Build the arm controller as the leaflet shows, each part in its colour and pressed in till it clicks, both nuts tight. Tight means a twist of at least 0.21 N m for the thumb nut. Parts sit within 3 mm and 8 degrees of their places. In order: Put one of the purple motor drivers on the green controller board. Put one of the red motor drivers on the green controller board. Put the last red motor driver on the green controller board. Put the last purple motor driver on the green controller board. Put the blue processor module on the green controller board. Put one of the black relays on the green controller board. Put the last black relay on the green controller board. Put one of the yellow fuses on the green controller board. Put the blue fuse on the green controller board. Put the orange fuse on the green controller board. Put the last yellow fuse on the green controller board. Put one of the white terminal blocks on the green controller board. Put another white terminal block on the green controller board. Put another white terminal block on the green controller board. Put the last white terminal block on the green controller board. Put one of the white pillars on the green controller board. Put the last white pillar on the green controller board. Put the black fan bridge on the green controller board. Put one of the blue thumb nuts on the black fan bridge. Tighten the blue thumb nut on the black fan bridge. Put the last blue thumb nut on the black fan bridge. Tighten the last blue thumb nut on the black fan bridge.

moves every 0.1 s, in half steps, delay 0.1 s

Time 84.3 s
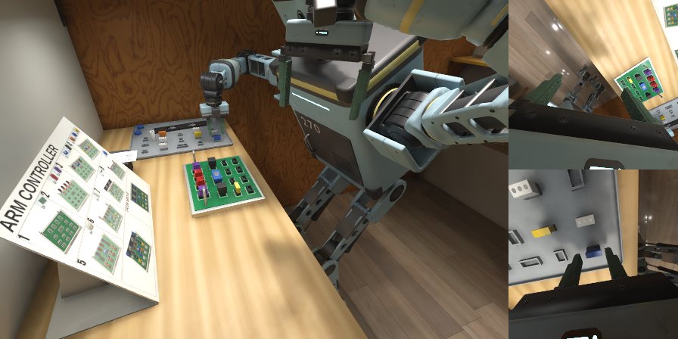C533 R463616492500600500594500533043e495554562 L528539348500600500416500554110e582516302

R500528500
hold
R500504500
hold
R500500500500500500478
hold
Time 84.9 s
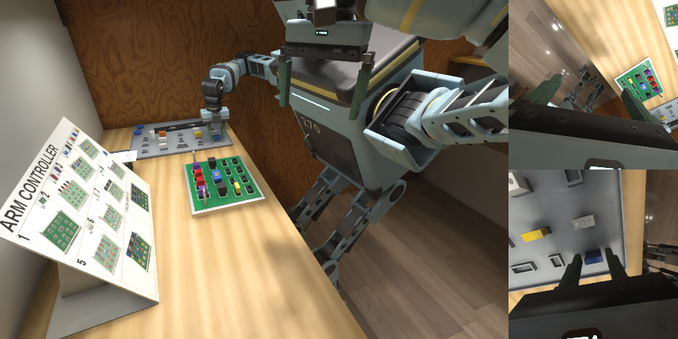C533 R462620492500600500594500533043e495555562 L528539348500600500416500554110e582516302

hold
hold
hold
hold
R500490500
R500478500500498500500
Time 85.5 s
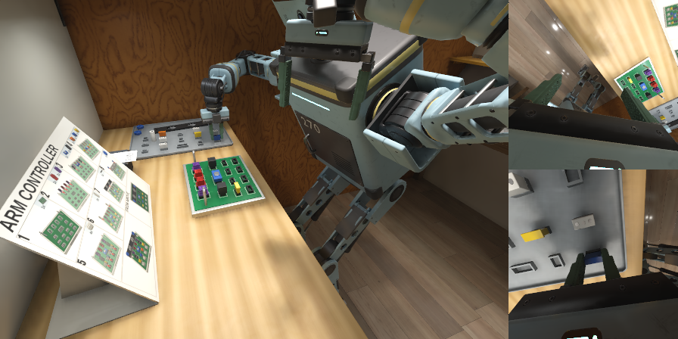C533 R462620492500600500594500533030e495555562 L528539348500600500416500554110e582516302

R501458498500496500500
R500440491500492500500
R502436467498476499500
R504444438501458498500
R506468414501450498500
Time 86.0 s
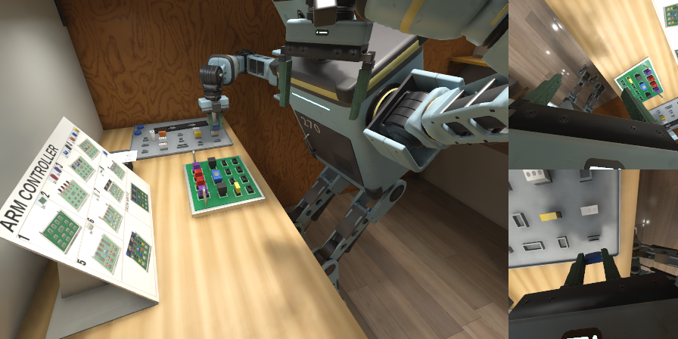C533 R463607487500600499589501546030e493554561 L528539348500600500416500554110e582516302

R509490402500450500500e412496431
R517500400500450500500e416490421
R523498401500450500500
R527500401498450499500
R529500402498450499500
